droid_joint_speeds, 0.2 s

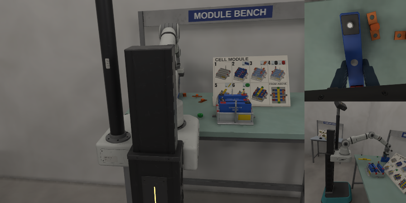R joints -3 61 57 0 62 3, 774 35 78, 0 0 -100, -1 -100 0, 27. Torso joints 573. Base. Camera -898 -154 532, 93 20 -31, 19 -98 -6

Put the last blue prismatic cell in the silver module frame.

[0.02, -0.24, 0.09, 0.02, 0.15, 0.06, 0.99, 0.000, 0.000, 0.000, 0.00]
